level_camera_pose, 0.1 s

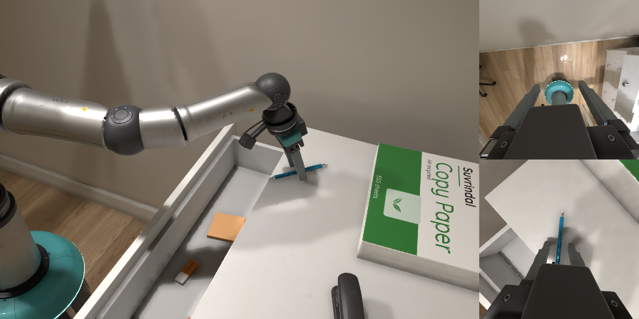R 138 634 706, 32 94 12, 35 0 -94, 37. L -422 405 1139, 0 100 0, 92 0 -40, 80. Camera 802, 1 65 76, 100 -1 0
R535659427532594512535500406037 L394601535500600500592500460080

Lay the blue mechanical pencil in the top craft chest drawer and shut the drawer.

hold
